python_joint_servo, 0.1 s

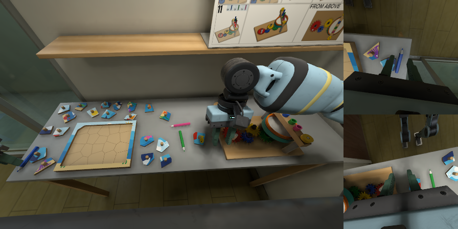R joints 111 42 -79 117 104 -103 75, 385 -174 870, -33 -2 -94, -3 100 0, 34. L joints 94 95 -75 110 88 -78 7, 375 535 808, 0 0 -100, 15 99 0, 35. Torso joints 342. Base. Head -3 52. Camera 211 -4 1236, 62 -3 -78, -5 -100 0
right.servo_j([1.945, 0.740, -1.381, 2.036, 1.812, -1.795, 1.303])
right.gripper.move(0.034)
left.servo_j([1.645, 1.663, -1.305, 1.925, 1.535, -1.358, 0.119])
left.gripper.move(0.035)
torso.move(0.342)
base.move(0.000, 0.000, 0.000)
head.move(-0.050, 0.899)

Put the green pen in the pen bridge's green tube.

right.servo_j([1.931, 0.599, -1.414, 1.876, 1.817, -1.795, 1.269])
head.move(-0.052, 0.899)
